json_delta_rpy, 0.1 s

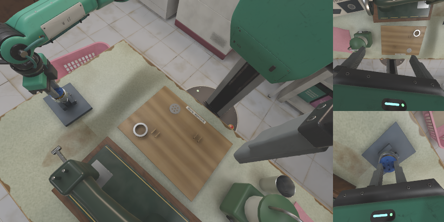R 778 -339 118, 1 -1 -100, -40 -92 1, 27. L 609 187 508, 0 0 -100, 0 -100 0, 110. Camera 692 87 637, -33 -24 -91, -78 61 12

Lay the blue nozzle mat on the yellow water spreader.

{"right": {"position": {"x": 0.4, "y": 0.0, "z": -0.4}, "grip": 0.20}}
